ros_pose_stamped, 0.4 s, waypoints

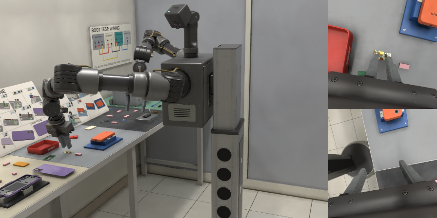R 372 -98 923, 3 34 -94, 100 -10 0, 80. L 558 255 838, -3 -34 -94, -99 11 0, 20. Base. Camera -378 1645 1396, 31 -92 -24, -95 -32 -3
right_pose: {position: {x: 0.3719, y: -0.0976, z: 0.9234}, orientation: {x: -0.730, y: -0.660, z: -0.129, w: 0.118}}
right_gripper: {position: 0.0796}
left_pose: {position: {x: 0.5580, y: 0.2554, z: 0.8376}, orientation: {x: 0.657, y: -0.734, z: 0.116, w: 0.126}}
left_gripper: {position: 0.0197}
base: {forward: 0.0000, left: 0.0000, turn_left: 0.000}

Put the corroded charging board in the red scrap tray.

right_pose: {position: {x: 0.3730, y: -0.0984, z: 0.9233}, orientation: {x: -0.732, y: -0.658, z: -0.130, w: 0.117}}
left_pose: {position: {x: 0.5581, y: 0.2541, z: 0.8170}, orientation: {x: 0.654, y: -0.737, z: 0.115, w: 0.126}}
base: {forward: 0.0000, left: 0.0000, turn_left: -0.001}
